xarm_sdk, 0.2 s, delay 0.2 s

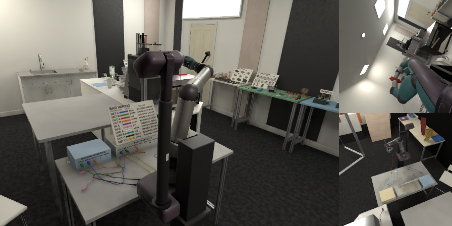R 444 -343 770, 74 62 28, 64 -77 0, 1, tips 18 34 106, 20 55 108, 7 45 63, -10 43 55, -22 42 51. Base. Camera -661 619 901, 73 -59 -34, -62 -79 4
arm.set_servo_cartesian([444.2, -343.2, 770.2, -0.2, -73.8, -139.8])
arm.set_gripper_position(5)
arm.move_thumb(18.2, 34.5, 106.0)
arm.move_index(19.7, 55.4, 107.8)
arm.move_middle(6.6, 44.7, 62.7)
arm.move_ring(-10.2, 43.0, 55.5)
arm.move_little(-21.9, 41.9, 50.6)
base.move(0.0, 0.0, 0.0)

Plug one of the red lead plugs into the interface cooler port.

arm.set_servo_cartesian([452.0, -292.3, 755.2, -0.7, -85.8, -129.6])
arm.set_gripper_position(0)
arm.move_thumb(19.4, 41.5, 102.2)
arm.move_index(20.6, 47.1, 102.6)
arm.move_middle(6.5, 44.7, 62.8)
arm.move_ring(-10.7, 42.6, 55.8)
arm.move_little(-21.5, 41.9, 50.6)
